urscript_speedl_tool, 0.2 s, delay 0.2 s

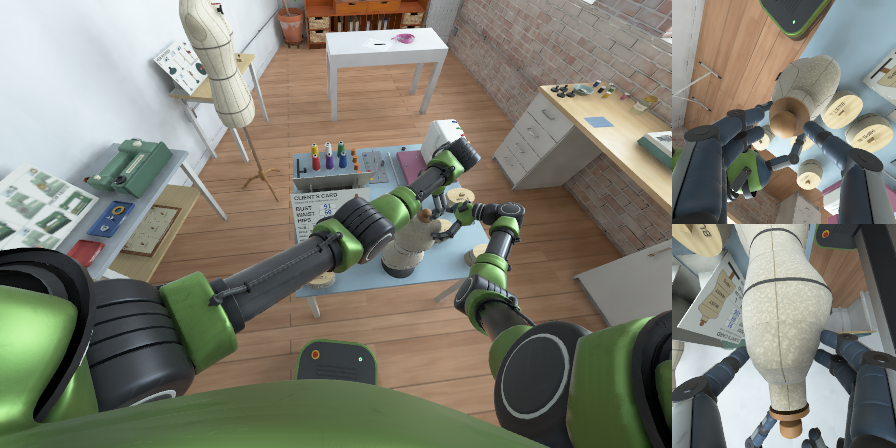R 361 742 453, -82 57 -10, 11 0 -99, 72, tips 0 -46 146, 12 46 147, -12 40 147. L 309 640 450, 16 95 -25, -54 30 79, 43, tips 0 30 146, 12 -29 146, -12 -29 146. Base. Camera 1096, 0 85 53, 100 0 0

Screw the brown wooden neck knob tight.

speedl(in_tool([0.000, 0.000, 0.000, 0.00, 0.00, 0.00]), a=5) # right
rq_move(140) # right
set_thumb([0.000, 0.000, 0.000]) # right
set_index([0.000, 0.000, 0.000]) # right
set_middle([0.000, 0.000, 0.000]) # right
speedl(in_tool([0.009, -0.002, 0.001, 0.01, -0.64, -2.14]), a=5) # left
rq_move(169) # left
set_thumb([0.000, 0.000, 0.000]) # left
set_index([0.000, 0.000, 0.000]) # left
set_middle([0.000, 0.000, 0.000]) # left
set_base([0.000, 0.000, 0.00])
